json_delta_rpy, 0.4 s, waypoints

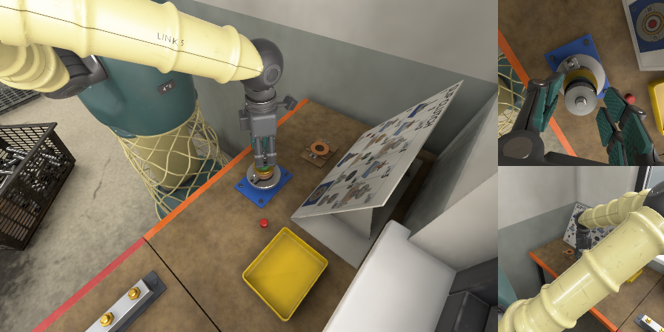R 601 22 142, 1 -1 -100, 78 -62 1, 57. Base. Camera 874 -261 588, -47 40 -79, 71 70 -7

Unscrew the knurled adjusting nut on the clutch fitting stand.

{"arm": {"position": {"x": -0.7, "y": 0.4, "z": 0.5}, "rotation": {"roll": 0.1, "pitch": 0.0, "yaw": -22.7}}}
